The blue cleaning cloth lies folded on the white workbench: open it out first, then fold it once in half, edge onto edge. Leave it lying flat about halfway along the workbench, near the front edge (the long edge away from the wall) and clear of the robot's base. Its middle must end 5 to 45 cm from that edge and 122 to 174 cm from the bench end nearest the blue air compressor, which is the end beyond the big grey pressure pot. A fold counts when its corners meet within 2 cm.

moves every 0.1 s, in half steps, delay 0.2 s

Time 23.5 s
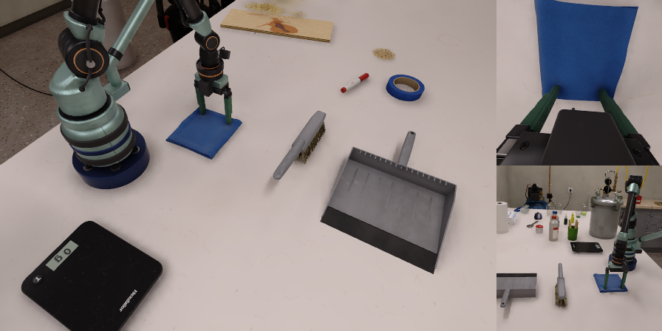C550 R478645417500600500412500548078

R500432497
R505422486
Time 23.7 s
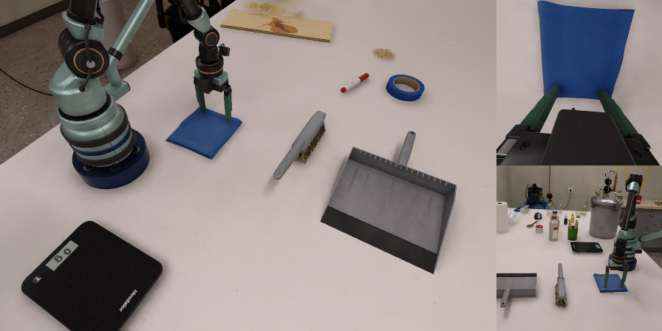C550 R478642417500600500412500548078

R514422473
R524428455
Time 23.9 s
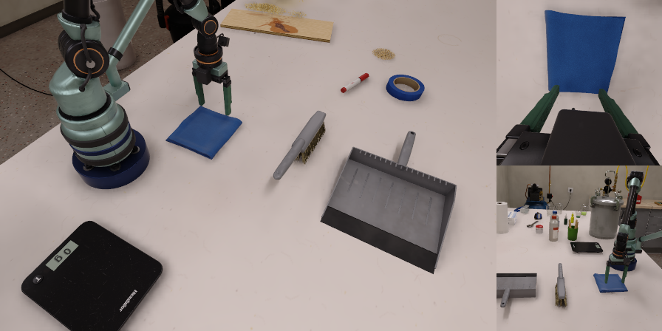C550 R478634417501600500412500548078

R532434442
R534444436499500502500
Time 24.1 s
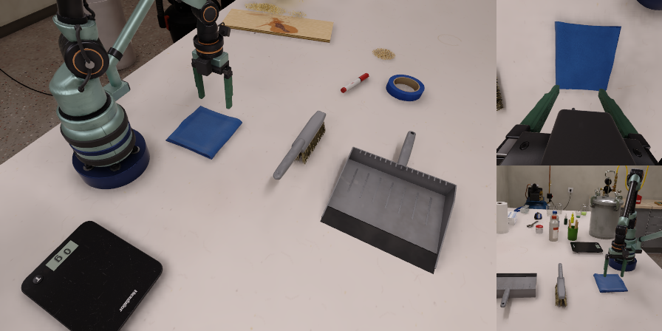C550 R479628415501600500412500548078

R531452440
R524464455
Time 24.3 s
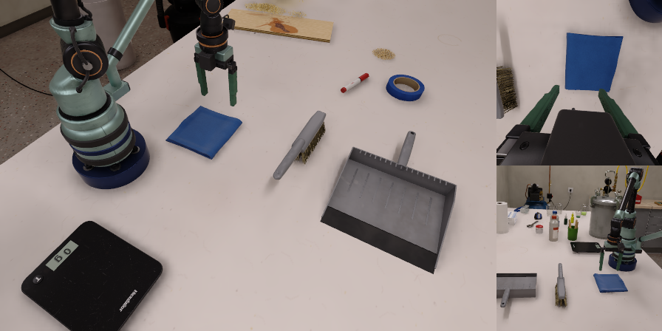C550 R483620407501600500412500548078

R515478471
R508490486
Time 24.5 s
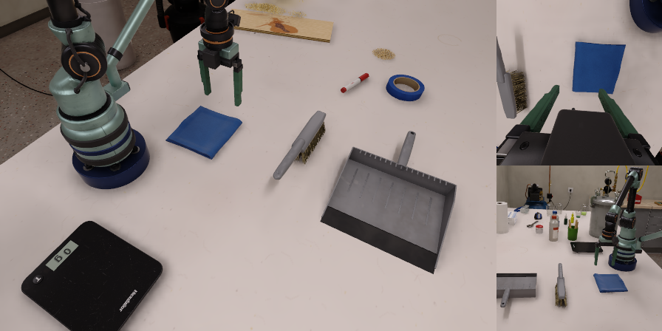C550 R486615402500600500412500548078

hold
R500500500
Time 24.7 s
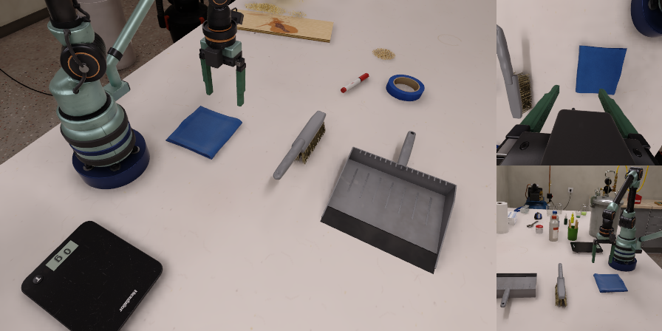C550 R488613399500600500412500548078

hold
hold
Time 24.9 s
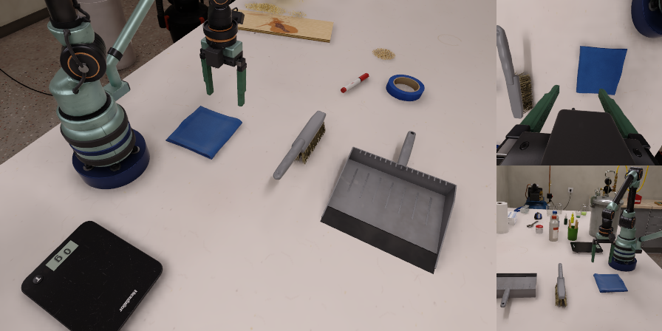C550 R488613399500600500412500548078

hold
hold
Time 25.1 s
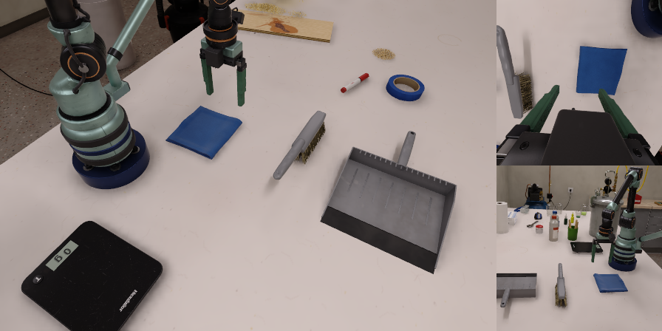C550 R488613399500600500412500548078

hold
hold
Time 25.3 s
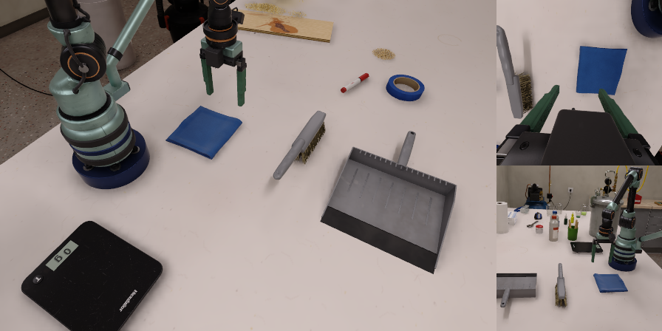C550 R488613399500600500412500548078

hold
hold
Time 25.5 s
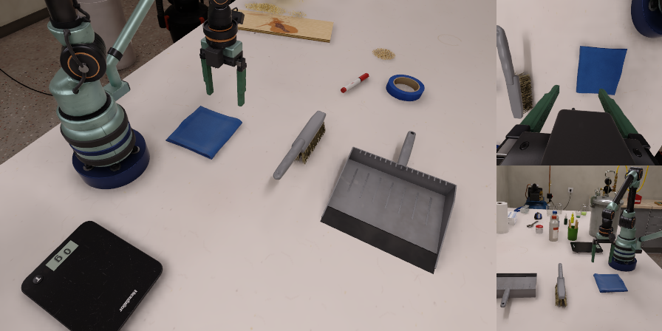C550 R488613399500600500412500548078

done
